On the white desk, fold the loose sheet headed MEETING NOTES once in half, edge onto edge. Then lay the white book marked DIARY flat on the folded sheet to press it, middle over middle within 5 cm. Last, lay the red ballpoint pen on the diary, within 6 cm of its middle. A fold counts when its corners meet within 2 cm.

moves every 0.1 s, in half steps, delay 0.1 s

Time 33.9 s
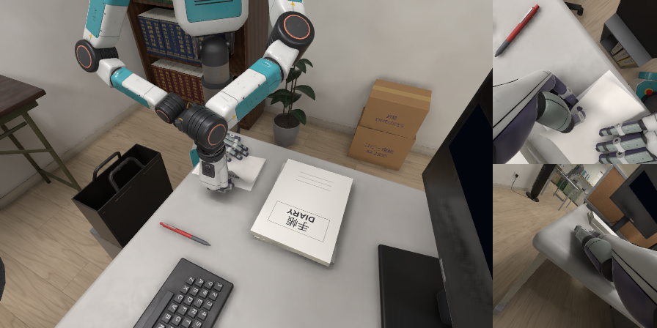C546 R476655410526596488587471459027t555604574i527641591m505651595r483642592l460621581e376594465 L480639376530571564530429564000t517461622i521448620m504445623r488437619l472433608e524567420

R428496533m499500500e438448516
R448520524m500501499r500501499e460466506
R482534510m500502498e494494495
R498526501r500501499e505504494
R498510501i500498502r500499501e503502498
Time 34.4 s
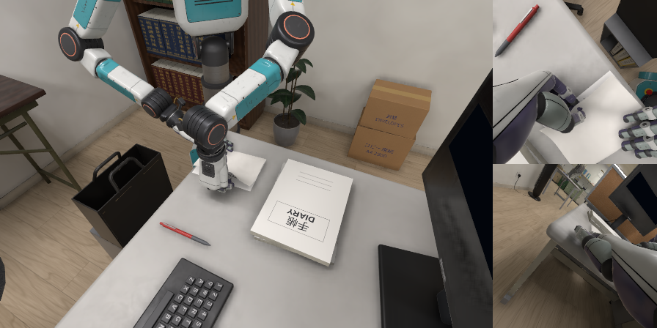C546 R465655415526596487587471459027t555604574i527640592m505652594r483642592l460621581e366586467 L480639376530571564530429564000t517461622i521448620m504445623r488437619l472433608e524567420

R495488503i500498502e496496505
R486470508i500499501m500497504e484484511
R453476520e462460512
R430496532m500499500
R451520524m500499500
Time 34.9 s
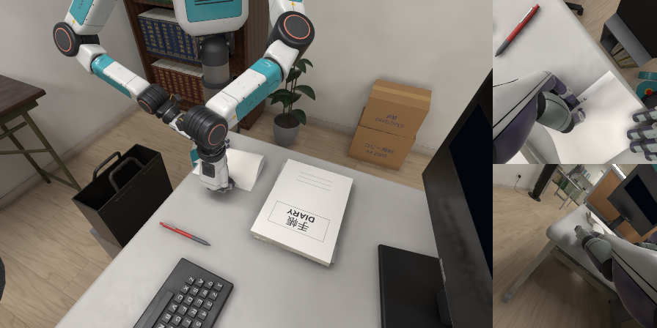C546 R460652417525596488587472459026t555604574i527640592m505650597r483641593l460621581e362581469 L480639376530571564530429564000t517461622i521448620m504445623r488437619l472433608e524567420

R484534509
R498526501
hold
Rm499497505r499498503
Ri500498502m499496506r499497504
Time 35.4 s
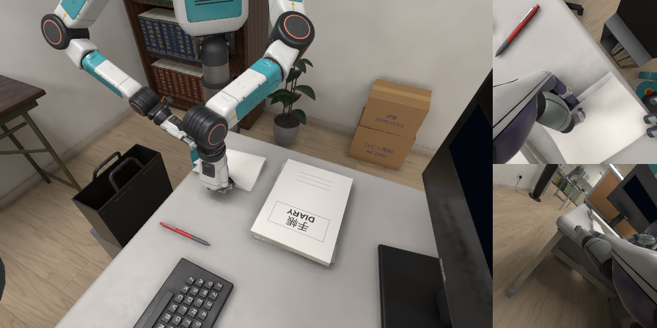C546 R454656420527595487586470460028t555604574i527642590m505653592r483644590l460620581e358577468 L480639375530571564530429564000t517461622i521448620m504445623r488437619l472433608e524567420

Ri500498503m499495507
Rm499494508r499496504
R500504500i500497503r499496505
R500482500i501499501m500493508r499495505
R499458496i501499501m500493508
